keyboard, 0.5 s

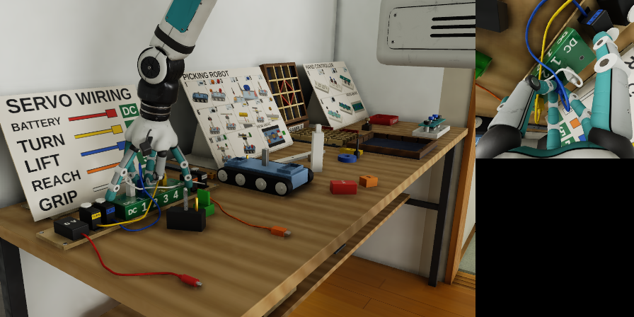R -194 284 864, -20 97 13, -62 -22 75, 5, tips 0 -8 143, 90 -28 145, 6 17 148, -5 2 141, -90 -29 145. Base. Camera 342, 0 26 97, 100 0 0

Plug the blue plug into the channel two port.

> z15 thumb 0 -28 13 index 0 1 0 middle 17 31 17 ring -14 14 10
